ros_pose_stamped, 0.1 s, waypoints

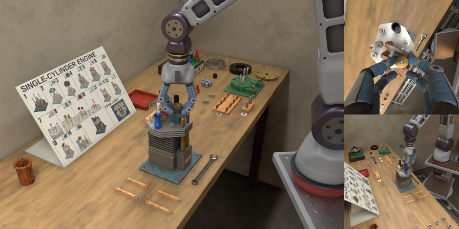R 687 -156 233, 0 0 -100, -99 11 0, 25, tips 18 -20 147, 18 21 147, -18 18 146, -18 -19 146. Base. Camera 755 753 761, -5 -85 -52, -100 6 0
pose: {position: {x: 0.6871, y: -0.1559, z: 0.2333}, orientation: {x: 0.667, y: -0.745, z: 0.001, w: 0.000}}
gripper: {position: 0.0246}
thumb: {thumb_x: 0.0181, thumb_y: -0.0197, thumb_z: 0.1472}
index: {index_x: 0.0184, index_y: 0.0209, index_z: 0.1472}
middle: {middle_x: -0.0184, middle_y: 0.0181, middle_z: 0.1464}
ring: {ring_x: -0.0184, ring_y: -0.0191, ring_z: 0.1460}
base: {forward: 0.0000, left: 0.0000, turn_left: 0.000}

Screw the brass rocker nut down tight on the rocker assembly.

pose: {position: {x: 0.6857, y: -0.1556, z: 0.2333}, orientation: {x: 0.699, y: -0.715, z: 0.001, w: 0.000}}
gripper: {position: 0.0216}
thumb: {thumb_x: 0.0181, thumb_y: -0.0187, thumb_z: 0.1472}
index: {index_x: 0.0184, index_y: 0.0199, index_z: 0.1472}
middle: {middle_x: -0.0184, middle_y: 0.0172, middle_z: 0.1466}
ring: {ring_x: -0.0184, ring_y: -0.0189, ring_z: 0.1468}
